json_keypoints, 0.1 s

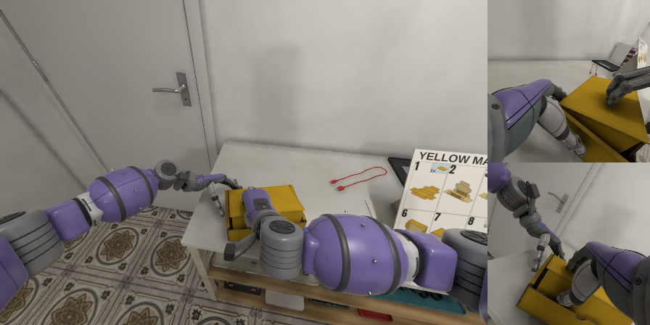R 466 16 865, 33 13 -94, 92 18 35, 49, tips 15 14 124, 21 77 125, 4 79 125, -12 77 121. L 538 73 814, -37 -64 -67, -88 48 3, 94, tips 15 7 125, 21 -102 125, 4 -101 126, -13 -102 122. Base. Camera 172 6 1312, 75 6 -66, 8 -100 0
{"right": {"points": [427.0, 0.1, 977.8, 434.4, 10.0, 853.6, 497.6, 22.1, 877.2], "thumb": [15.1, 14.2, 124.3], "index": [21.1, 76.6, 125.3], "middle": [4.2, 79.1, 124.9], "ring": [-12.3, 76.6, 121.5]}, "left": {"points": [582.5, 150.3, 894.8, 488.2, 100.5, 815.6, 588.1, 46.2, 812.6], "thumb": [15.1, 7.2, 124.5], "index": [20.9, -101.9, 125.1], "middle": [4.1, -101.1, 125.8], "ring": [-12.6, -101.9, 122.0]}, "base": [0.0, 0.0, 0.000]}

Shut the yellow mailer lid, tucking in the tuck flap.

{"right": {"points": [442.6, 3.0, 977.8, 441.8, 11.1, 855.5, 489.9, 20.4, 866.0], "thumb": [15.1, 22.4, 123.7], "index": [21.1, 73.9, 125.3], "middle": [4.3, 76.5, 125.1]}, "left": {"points": [582.6, 150.4, 894.7, 488.7, 100.4, 815.5, 587.8, 46.4, 812.5], "thumb": [15.1, 7.3, 124.6], "index": [20.9, -100.0, 126.1], "middle": [4.2, -101.3, 125.8], "ring": [-12.6, -102.1, 122.0]}, "base": [-0.1, -0.1, 0.000]}
